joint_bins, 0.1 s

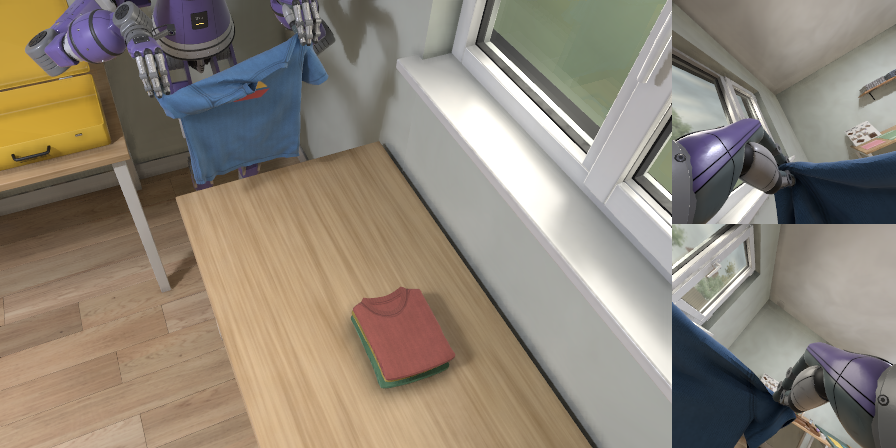R joints 88 53 -47 120 15 -67 59, 617 -200 1229, 75 0 -66, 66 0 75, 0, tips 13 48 123, 22 47 124, 3 54 128, -13 47 121. L joints 81 19 -24 118 2 -85 37, 616 136 1279, 76 -5 -65, -65 -13 -75, 0, tips 16 -38 125, 21 -52 126, 7 -50 125, -12 -47 122. Torso joints 455. Base. Camera 1691 -274 2013, -57 27 -77, 40 92 3

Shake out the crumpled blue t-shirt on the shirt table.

128 128 128 128 128 128 128 0 128 128 128 128 128 128 128 128 128 128 128 128 128 128 128 128 128 128 128 0 128 128 128 128 128 128 128 128 128 128 128 128 128 128 128 128
